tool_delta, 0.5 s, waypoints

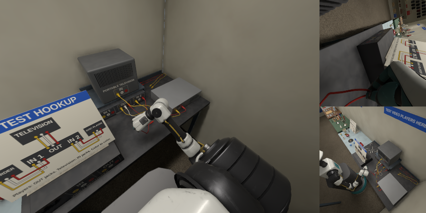R -128 559 353, -43 83 36, -64 0 -77, 0, tips 15 43 125, 17 52 126, 7 45 63, -10 43 56, -22 42 51. Base. Head -38 45. Camera 668, 1 73 69, 100 -1 0

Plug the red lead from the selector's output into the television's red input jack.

R513498503t502520492i504479491m500500501r500500500l501499500 B500500500
